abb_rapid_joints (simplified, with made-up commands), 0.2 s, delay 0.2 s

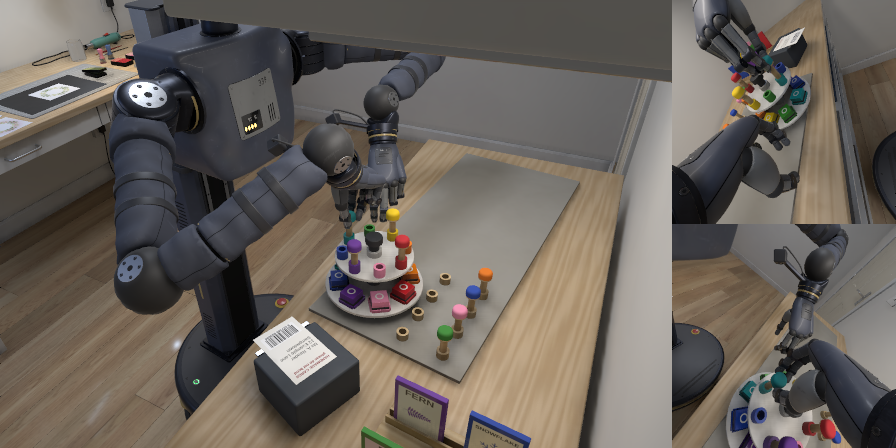R joints 60 41 -49 115 100 -85 -30, 407 -86 958, -4 3 -100, -13 99 3, 15, tips 14 32 124, 25 64 126, 6 59 125, -10 43 56, -22 42 51. L joints 90 50 -104 138 53 -52 46, 371 65 876, 0 0 -100, -58 81 0, 41, tips 16 -19 124, 23 -74 125, 6 -75 125, -10 -41 66, -22 -38 59. Torso joints 629. Base. Camera 838 -717 1479, -49 66 -58, 82 57 -4
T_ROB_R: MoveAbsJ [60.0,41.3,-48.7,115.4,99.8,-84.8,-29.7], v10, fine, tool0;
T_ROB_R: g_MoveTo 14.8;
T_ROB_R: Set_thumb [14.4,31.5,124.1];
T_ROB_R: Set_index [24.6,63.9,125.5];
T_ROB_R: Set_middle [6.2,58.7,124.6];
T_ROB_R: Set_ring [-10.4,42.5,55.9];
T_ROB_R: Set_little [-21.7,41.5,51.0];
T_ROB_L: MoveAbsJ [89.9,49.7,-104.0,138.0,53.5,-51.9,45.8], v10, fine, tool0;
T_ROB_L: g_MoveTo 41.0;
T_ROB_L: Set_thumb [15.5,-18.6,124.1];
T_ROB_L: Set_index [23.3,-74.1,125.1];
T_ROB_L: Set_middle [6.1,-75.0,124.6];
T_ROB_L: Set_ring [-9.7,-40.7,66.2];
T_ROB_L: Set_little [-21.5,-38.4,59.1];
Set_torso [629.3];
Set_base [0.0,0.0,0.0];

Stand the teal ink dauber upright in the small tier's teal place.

T_ROB_R: MoveAbsJ [59.6,41.5,-48.9,115.4,99.5,-84.6,-30.0], v10, fine, tool0;
T_ROB_R: g_MoveTo 0.3;
T_ROB_R: Set_thumb [18.4,47.5,119.1];
T_ROB_R: Set_index [22.4,52.5,121.8];
T_ROB_R: Set_middle [6.1,55.0,123.0];
T_ROB_R: Set_ring [-10.6,42.9,55.7];
T_ROB_R: Set_little [-21.0,40.6,51.6];
T_ROB_L: g_MoveTo 40.8;
T_ROB_L: Set_thumb [15.4,-18.7,124.1];
T_ROB_L: Set_ring [-9.7,-40.7,65.8];
T_ROB_L: Set_little [-21.4,-38.4,59.2];
